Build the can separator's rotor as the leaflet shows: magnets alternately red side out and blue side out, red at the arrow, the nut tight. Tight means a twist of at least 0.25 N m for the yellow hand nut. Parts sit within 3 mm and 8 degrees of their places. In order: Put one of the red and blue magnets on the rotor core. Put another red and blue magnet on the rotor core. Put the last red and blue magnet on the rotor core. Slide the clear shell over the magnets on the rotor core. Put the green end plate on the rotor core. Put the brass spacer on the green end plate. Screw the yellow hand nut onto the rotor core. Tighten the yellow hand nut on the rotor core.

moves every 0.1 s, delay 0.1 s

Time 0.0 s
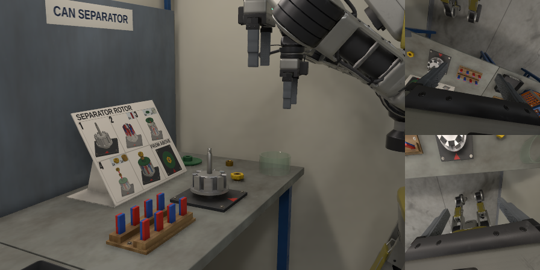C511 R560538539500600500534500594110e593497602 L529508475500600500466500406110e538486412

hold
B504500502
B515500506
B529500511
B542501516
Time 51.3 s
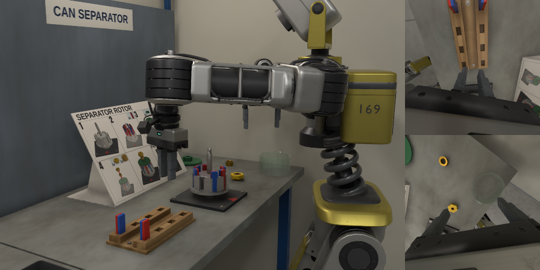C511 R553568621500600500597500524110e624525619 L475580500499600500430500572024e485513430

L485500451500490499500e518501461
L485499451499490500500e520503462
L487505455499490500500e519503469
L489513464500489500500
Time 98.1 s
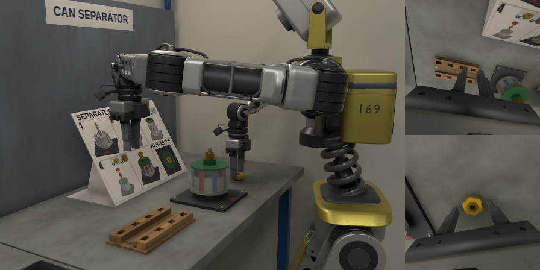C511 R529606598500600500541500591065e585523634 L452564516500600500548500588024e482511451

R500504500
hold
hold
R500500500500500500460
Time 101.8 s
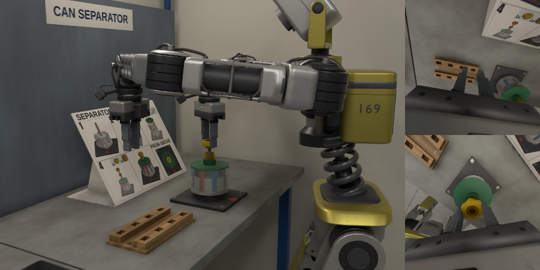C511 R504569550501600500456500590039e531514616 L452564516500600500548500588024e482511451

R500506500
R500507500
R500505499
R500504499
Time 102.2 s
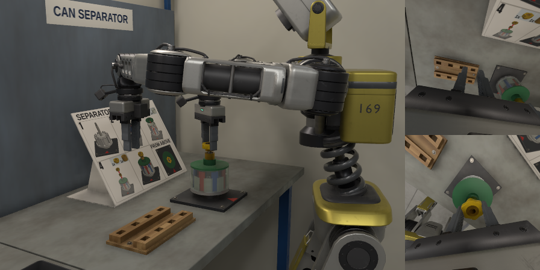C511 R504571550500600500456500590039e531515617 L452564516500600500548500588024e482511451

hold
hold
R500504499500522500500
R500504500500544500500
R500504500500553500500e501499501
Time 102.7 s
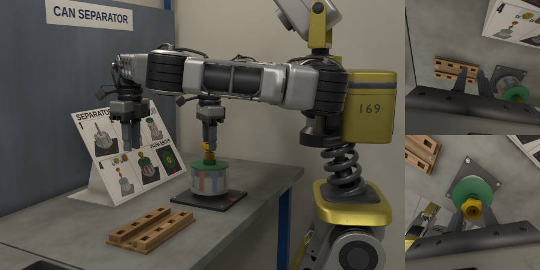C511 R504571550500600500477500597039e531515616 L452564516500600500548500588024e482511451

R500504501500554500500e502498502
R501504501500553500500e502499502
R502504501500553500500
R502504501500554500500
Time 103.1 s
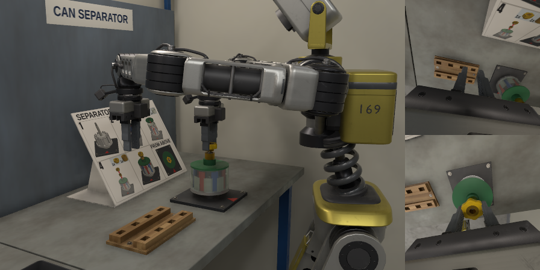C511 R504571550500600500553500585039e532514617 L452564516500600500548500588024e482511451

R503504500501554500500
R503504500501553500500
R503504500500553500500e501499501
R504504500500554500500e501496500
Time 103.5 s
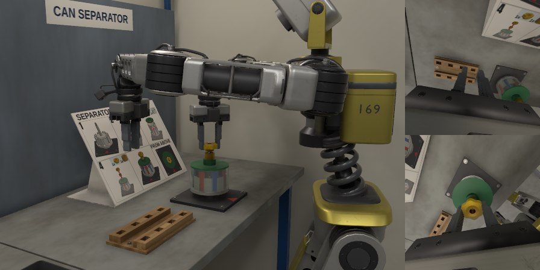C511 R504571550500600500598500521039e532514617 L451564516500600500548500588024e482511451

R504504499500554500500
R504504499500553499500
R504504498500553499500
R504504498500553499500
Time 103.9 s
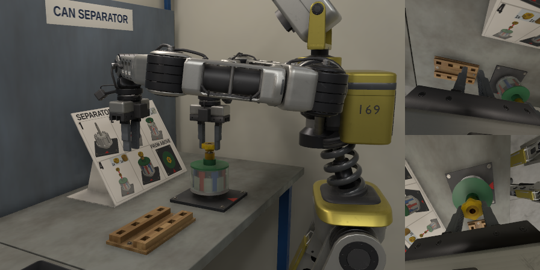C511 R504571550500600500583500444039e532513617 L451564516500600500548500588024e482511451

R504504497500553499500
R504504497500553499500e498498498
R504504496500553500500
R504504496500553500500
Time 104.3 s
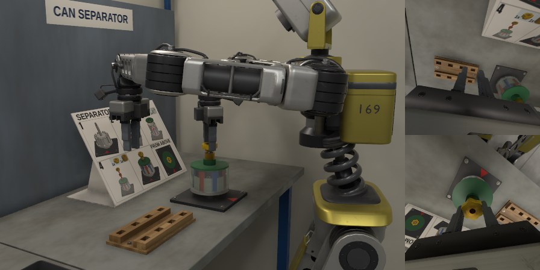C511 R504571550500600500518500402039e531513616 L451564517500600500548500588024e482511451

R503503496500553499500
R503504496499553499500
R502504496499553500500e498498497
R502504496499553500500e498498497
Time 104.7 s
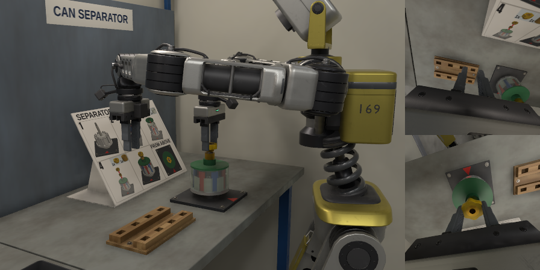C511 R504571550500600501442500419039e531513616 L452564517500600500548500588024e482511451

R501504495499553500500e498499498
R500504496499553500500e498501498
R500504496499550500500e498501498
R500503496499532500500e499500499
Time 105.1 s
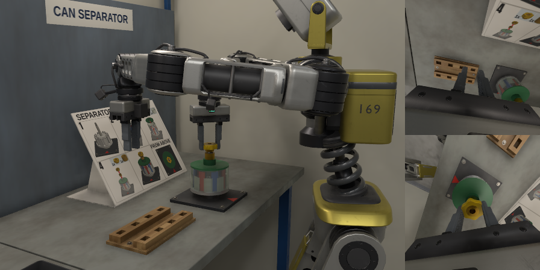C511 R504571550500600501401500484039e531511616 L452564517500600500548500588024e482511451

hold
hold
hold
R500500499500500500500
hold
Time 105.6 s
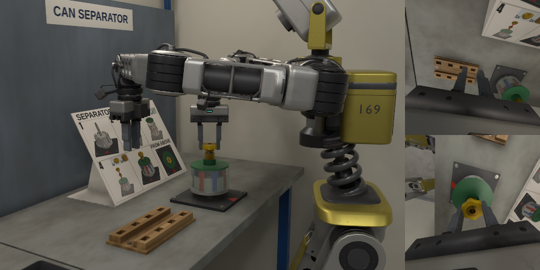C511 R504571550500600501400500503039e531511616 L452564517500600500548500588024e482511451

hold
hold
R500500500
hold
hold
hold
R500500500500500500517
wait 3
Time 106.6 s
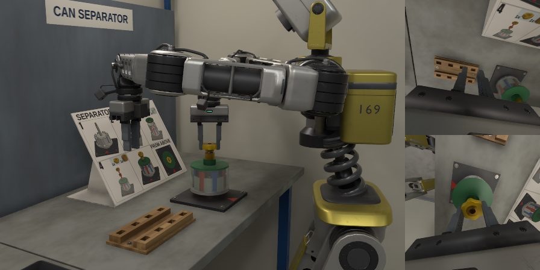C511 R504571550500600501400500503039e531511616 L452564516500600500548500588024e482511451

hold
hold
hold
R500501499499486500500
R501503497499465500500
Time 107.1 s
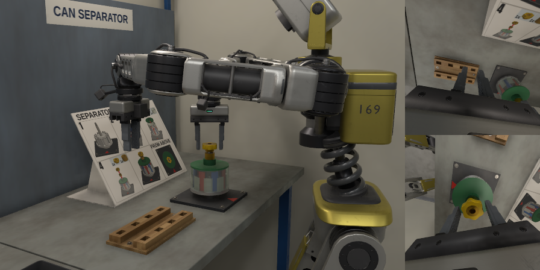C511 R504571550500600501400500503056e531511616 L452564516500600500548500588024e482511451

R501503497500451500500
R501501499500447500500
R501500501500447500500e501501501
R501500501500447500500
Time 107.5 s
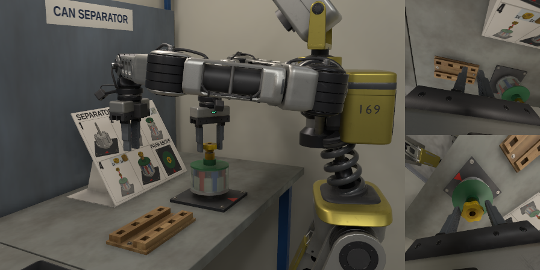C511 R504572549500600500419500442056e531513616 L452564516500600500548500588024e482511451

R500500501500447500500
R500501501500447500500
R500500500500447500500e501500502
R500500500500447500500
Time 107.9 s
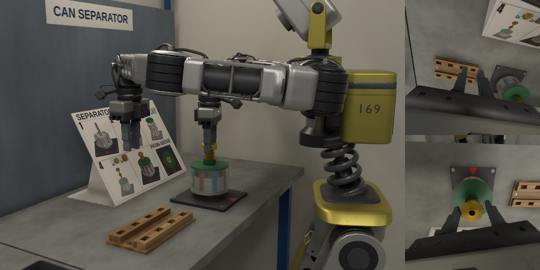C511 R505572549500600500485500401056e531514616 L452564516500600500548500588024e482511451

R500500500500447500500
R500500500499447500500
R500500500500447500500e501498501
R500500500500447500500
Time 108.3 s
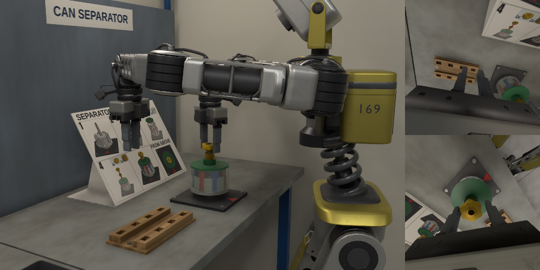C511 R505572549500600500561500421056e531514616 L452564516500600500548500588024e482511451

R500500500500446500500
R500500501500447500500
R500501501500447500500
R500501500500447500500e500500500
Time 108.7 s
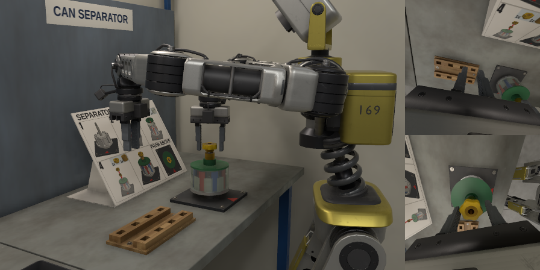C511 R504572550500600500599500490056e531514617 L452564516500600500548500588024e482511451

R499500499500447500500
R499500499500447500500
R500500500500447500500
R500499500500447500500
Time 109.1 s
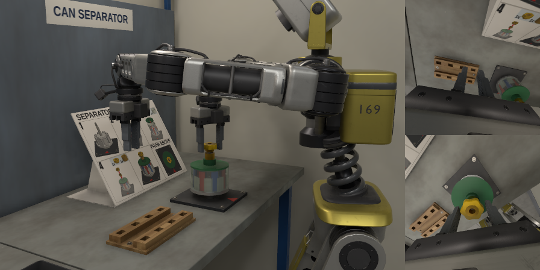C511 R504572549500600500576500564056e531515616 L452564516500600500548500588024e482511451

R501500500500447500500e501499501
R501500500500447500500
R500500500500447500500
R500500500500447500500
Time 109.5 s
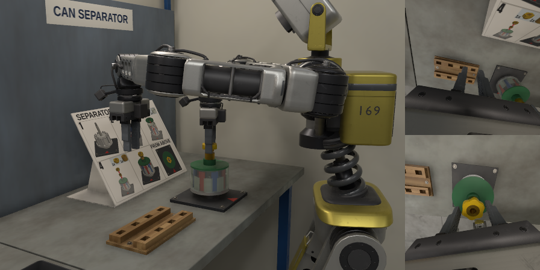C511 R504572549500600500507500600056e531515617 L452564516500600500548500588024e482511451

R500500501501460500500
R500500500501482500500
hold
R500500500
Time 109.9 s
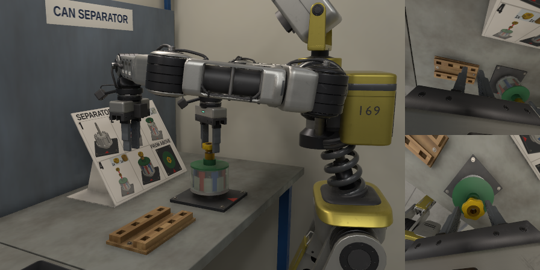C511 R504572549500600500452500588056e531516616 L452564516500600500548500588024e482511451

R500500501500500500460
R500500500500500500460
R500500500500500500460
R501500498499500500490
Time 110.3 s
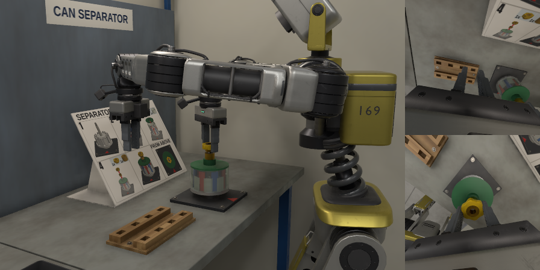C511 R504572550500600501452499588040e531516617 L452564517500600500548500588024e482511451

R501500498499505500490
R501500498499525500490e499497498
R501500498499544500500
R500500498499552500500
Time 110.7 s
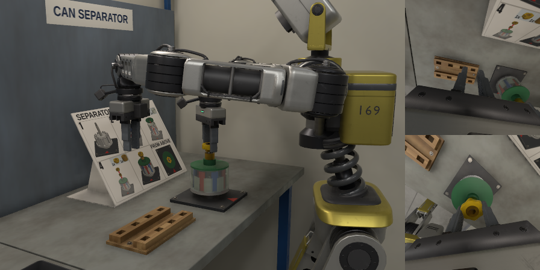C511 R504572550500600501467499594039e531516617 L452564517500600500548500588024e482511451

R500500498499553500500
R500500498499554500500e501497501
R500500499499554500500
R500500499500553501500
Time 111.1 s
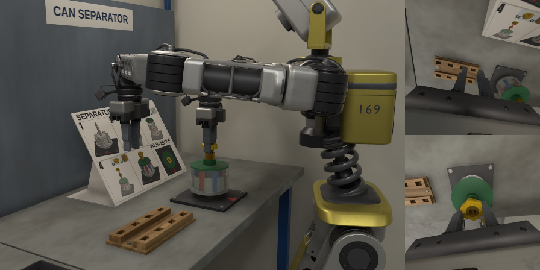C511 R504572550500600501544499590039e531515616 L452564516500600500548500588024e482511451

R500500499500553501500
R501500499500553501500
R501500499500553501500e501495501
R501500500500553501500
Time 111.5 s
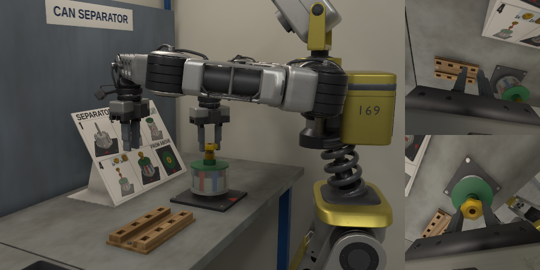C511 R504572550501600500595499531039e531515616 L451564516500600500548500588024e482511451

R501500500500553501500
R502500500500554501500
R502500500501554501500
R502500500501553500500
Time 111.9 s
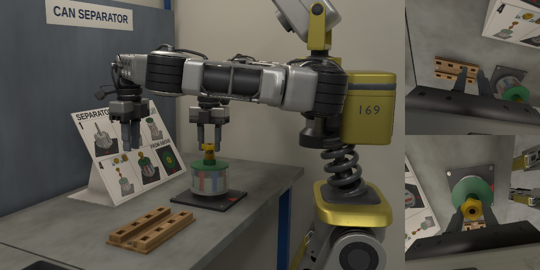C511 R504572550501600500588499452039e531514616 L451564516500600500548500588024e482511451

R503500499501553500500e499496499
R503500499501553500500
R503500499501553500500
R503500499501553500500
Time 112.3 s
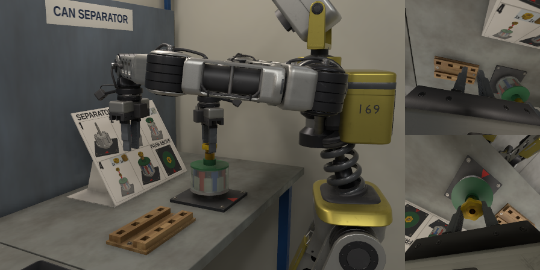C511 R504572550500600499526499404039e531514617 L451564517500600500548500588024e482511451

R504500499501553500500e499498499
R503500498501553500500e499497500
R503500498501552499500
R503500498500552499500
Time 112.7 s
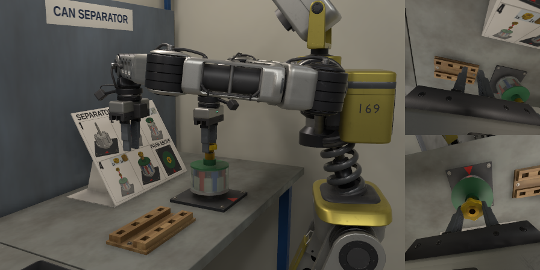C511 R504572550500600500448499414039e532513617 L451564517500600500548500588024e482511451

R503500497500553499500e499497499
R503500497500553499500
R503500497500548499500
R503500497500529499500
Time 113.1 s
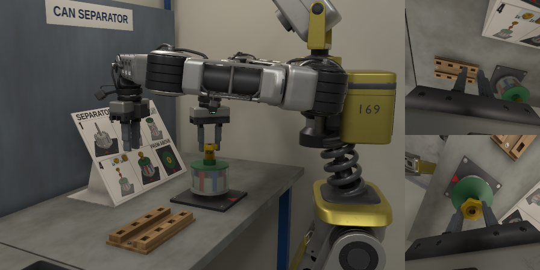C511 R504572550499600500403499477039e532512617 L452564517500600500548500588024e482511451

hold
hold
R500500499500500500500
hold
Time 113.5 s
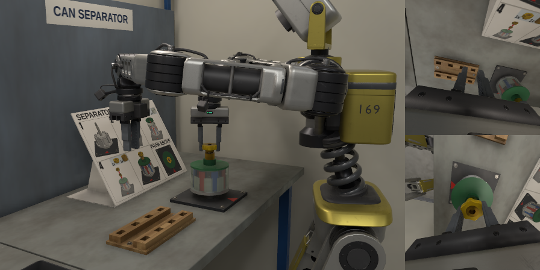C511 R504572550499600500400499503039e532512617 L451564517500600500548500588024e482511451

hold
hold
hold
R500500500500500500500
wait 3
R500500500500500500517
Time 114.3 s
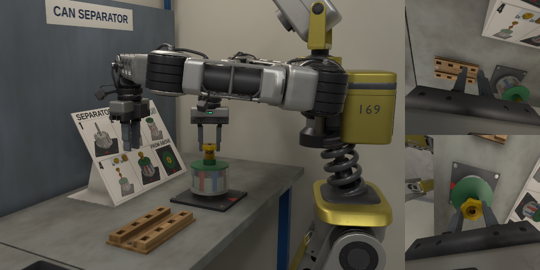C511 R504572550499600500400499504039e532512617 L452564516500600500548500588024e482511451

hold
hold
hold
R500500499500492500500
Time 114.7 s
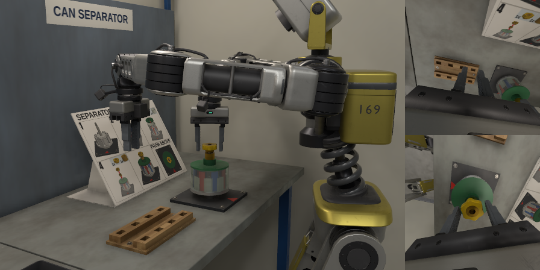C511 R504572550499600500400499504056e532512617 L452564516500600500548500588024e482511451

R501500498500472499500
R502500498500454499500
R501500498500448500500
R501500499500447500500
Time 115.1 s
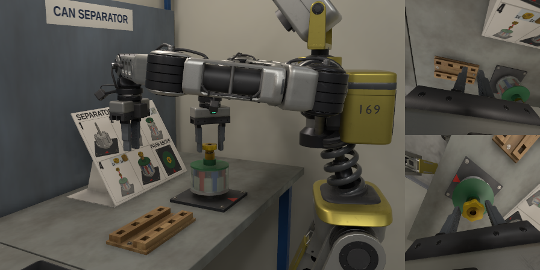C511 R504572549500600500410500457056e531513616 L452564516500600500548500588024e482511451

R501500500500447500500e500500500
R500501500500447500500
R499501500500447500500
R499500500500446500500
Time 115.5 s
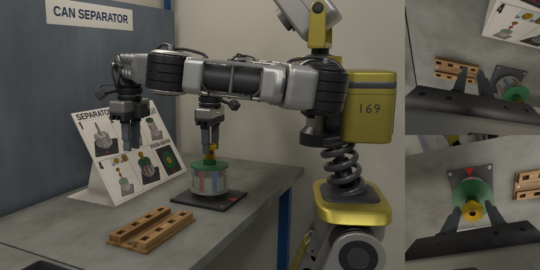C511 R505573549500600500468500405056e531514616 L452564516500600500548500588024e482511451

R500499500500447500500e501498501
R501500500500447500500
R500500500500447500500
R499500500499447500500
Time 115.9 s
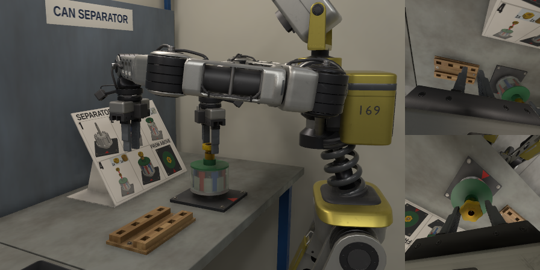C511 R505573549500600500547500412056e531514616 L452564516500600500548500588024e482511451

R500500500500447500500
R500500500500447500500e500499500
R500500500500447500500
R499500500500447500500
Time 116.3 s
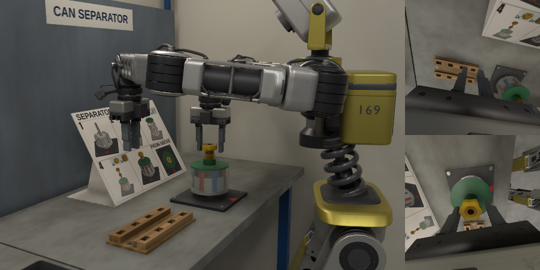C511 R504573549500600500596500472056e531515616 L452564516500600500548500588024e482511451

R500500500500447500500
R500500500500447500500e500500500
R500500500500447500500
R500500500500446500500
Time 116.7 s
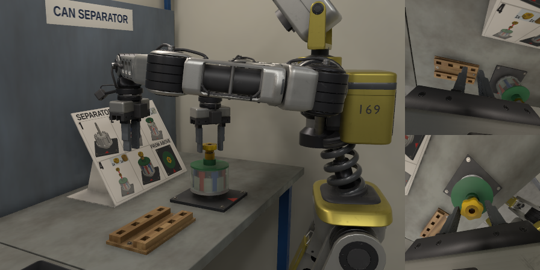C511 R504572549500600500587500550056e531516616 L452564516500600500548500588024e482511451

R500500500500447499500
R500500500500447500500e500500500
R500500500500447500500
R501500500500447500500
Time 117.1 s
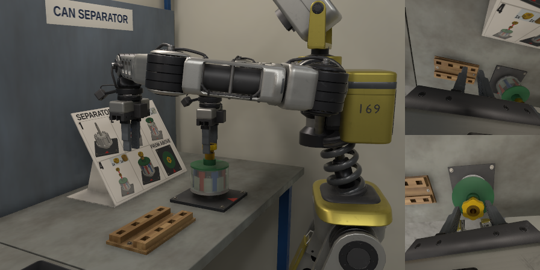C511 R504572549500600500524500597056e531516616 L452564516500600500548500588024e482511451

R500500500500447500500
R500499500500453500500e500498500
R500500500500473500500
R500500500
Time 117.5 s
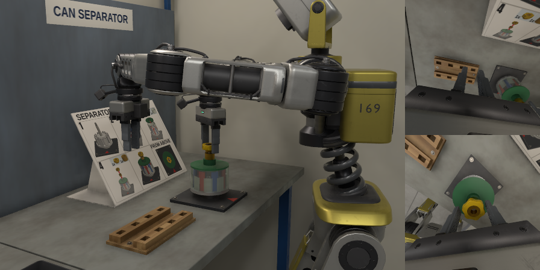C511 R504572549500600500454500589056e531516616 L452564516500600500548500588024e482511451

hold
R500500500500500500460
R500500500500500500460
R500500500500500500460
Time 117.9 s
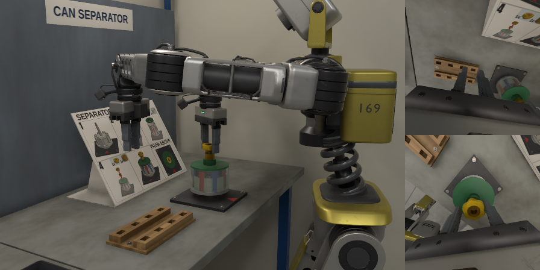C511 R504572550500600500452499588041e531516616 L452564516500600500548500588024e482511451

R502500498500500500490
R502500498500501500490
R502500498500516499490
R502500498500537500500
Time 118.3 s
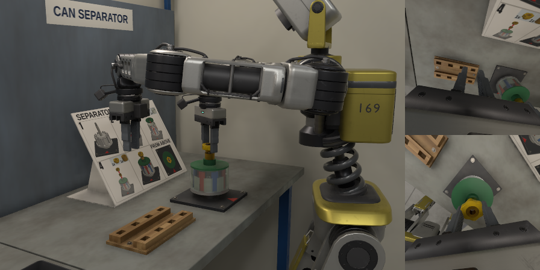C511 R504572550500600500455500589040e531516617 L451564517500600500548500588024e482511451

R501500498500550500500
R501500498500554500500e499498499
R502500498500554500500
R502500498500554500500
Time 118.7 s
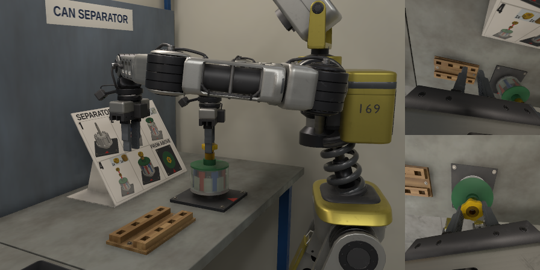C511 R504572550500600501526499596040e531516616 L452564516500600500548500588024e482511451

R502500498500554500500
R501500499500554500500e500497500
R501500499500554500500
R501500499500554500500
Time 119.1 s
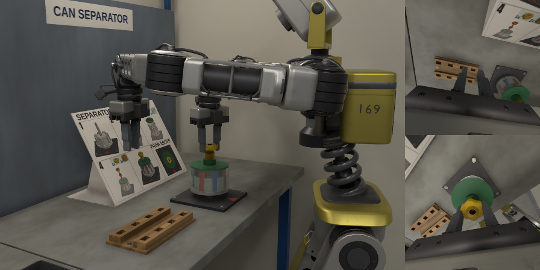C511 R504573550500600500588500548040e531516616 L451564516500600500548500588024e482511451

R502500499500554500500
R502500499500554500500e501497501
R502500499500554500500
R502500499500554500500
